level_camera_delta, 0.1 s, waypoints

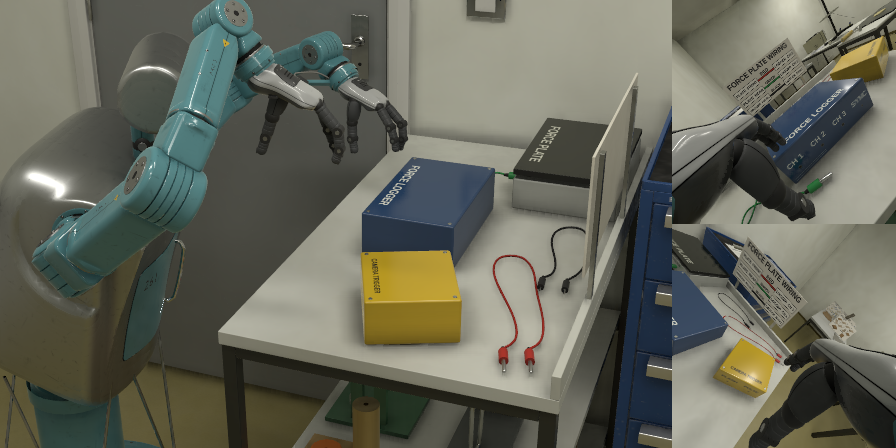R -66 631 1573, 0 100 0, 98 0 -22, 96, tips 15 -12 123, 21 106 124, 4 106 125. L 64 814 2046, 14 96 -23, -82 24 52, 84, tips 15 3 124, 21 -96 125, 4 -96 125. Base. Camera 929, -1 43 90, 100 2 0

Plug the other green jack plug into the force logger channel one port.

L495502501505498507512t500509499i500491499m500490500
